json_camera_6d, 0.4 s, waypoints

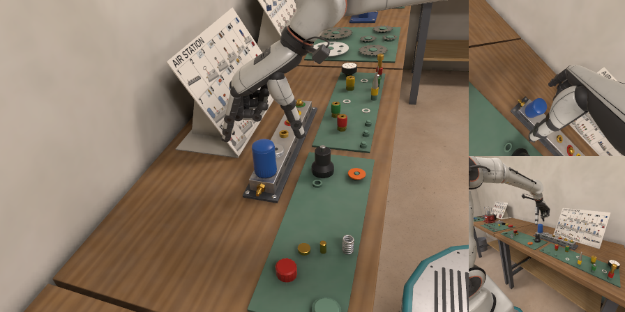R 60 -51 837, 13 80 58, -98 4 17, 95, tips 21 -12 176, 23 147 177, 8 61 113, -14 57 94, -31 56 84. Base. Camera 598, -13 -80 -58
{"arm": {"position": [0.060, -0.051, 0.837], "rotation": [-0.112, 0.595, -0.796, -0.985, 0.042, 0.169], "gripper": 0.095, "thumb": [0.021, -0.012, 0.176], "index": [0.023, 0.147, 0.177], "middle": [0.008, 0.061, 0.113], "ring": [-0.014, 0.057, 0.094], "little": [-0.031, 0.056, 0.084]}, "base": [0.000, 0.000, 0.000]}

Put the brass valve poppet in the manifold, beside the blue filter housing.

{"arm": {"position": [0.061, -0.051, 0.834], "rotation": [-0.120, 0.596, -0.794, -0.984, 0.037, 0.177], "gripper": 0.092, "thumb": [0.021, -0.006, 0.177], "index": [0.022, 0.144, 0.178], "middle": [0.009, 0.062, 0.105], "ring": [-0.014, 0.058, 0.094], "little": [-0.030, 0.056, 0.084]}, "base": [0.000, 0.000, 0.000]}
